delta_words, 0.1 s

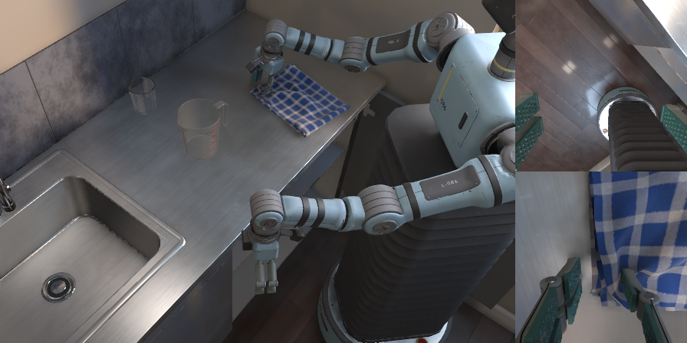R 58 1150 1285, -13 98 15, 65 20 -74, 44. L 51 1076 581, 0 100 0, -12 0 99, 120. Camera 2090, 3 78 62, 100 -4 0

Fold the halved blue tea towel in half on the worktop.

R left 2 up 7 near 2 tipnear 1 L right 0
